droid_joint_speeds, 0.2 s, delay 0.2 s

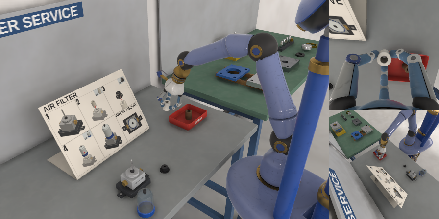R joints -12 18 1 100 2 39 113, 583 130 996, 36 12 -92, -15 -97 -18, 27, tips 0 -22 146, 19 11 146, -18 10 146. Torso joints 480. Base. Camera -380 850 1699, 69 -50 -52, -60 -80 -2

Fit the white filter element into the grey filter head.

[-0.30, -0.28, 0.20, 0.24, -0.04, 0.02, 0.05, 0.92, 0.000, 0.000, 0.000, 0.000, 0.000, 0.000, 0.000, 0.000, 0.000, 0.000, 0.000, 0.000, 0.00]
